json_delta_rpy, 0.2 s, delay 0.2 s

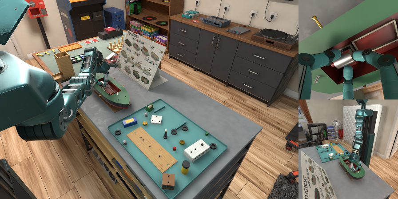R 492 505 911, -4 3 -100, -87 -49 2, 27, tips 0 -24 152, 16 9 151, -20 11 152. Base. Camera 64 -465 1586, 50 60 -63, 76 -65 0

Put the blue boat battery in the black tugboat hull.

{"arm": {"position": {"x": 0.0, "y": 0.3, "z": 8.7}, "rotation": {"roll": 0.2, "pitch": -0.1, "yaw": 0.0}, "grip": 0.21, "thumb": {"thumb_x": 0.0, "thumb_y": -1.3, "thumb_z": 0.3}, "index": {"index_x": 3.3, "index_y": 1.9, "index_z": 1.0}}}
